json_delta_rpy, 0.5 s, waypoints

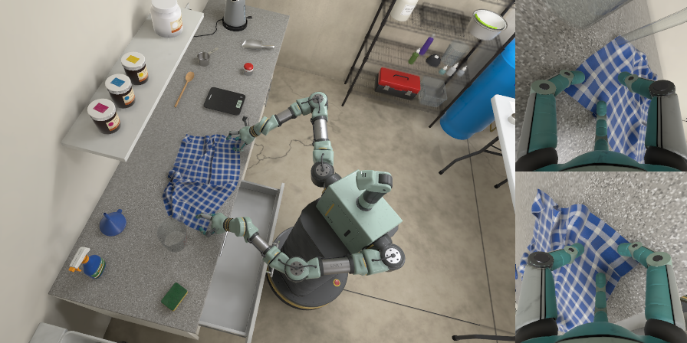R 219 -689 935, 50 -41 -76, -59 49 -65, 57, tips 0 -37 147, 31 18 146, -32 18 146. L 571 -363 937, 49 -66 -57, 36 -45 82, 57, tips 0 37 146, 32 -17 147, -31 -17 146. Camera 765 154 2348, -34 -38 -86, -84 53 10

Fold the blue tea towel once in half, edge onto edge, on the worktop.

{"right": {"position": {"x": 0.0, "y": -0.1, "z": -1.6}, "thumb": {"thumb_x": 0.0, "thumb_y": 2.5, "thumb_z": 0.0}, "index": {"index_x": -1.3, "index_y": 0.1, "index_z": 0.5}, "middle": {"middle_x": 2.7, "middle_y": 0.2, "middle_z": 0.5}}, "left": {"position": {"x": 0.7, "y": 0.8, "z": -2.3}, "rotation": {"roll": -1.0, "pitch": 1.1, "yaw": 0.0}, "thumb": {"thumb_x": 0.0, "thumb_y": -2.5, "thumb_z": 0.0}, "index": {"index_x": -2.8, "index_y": -1.3, "index_z": -0.4}, "middle": {"middle_x": 1.1, "middle_y": -1.9, "middle_z": -0.1}}}
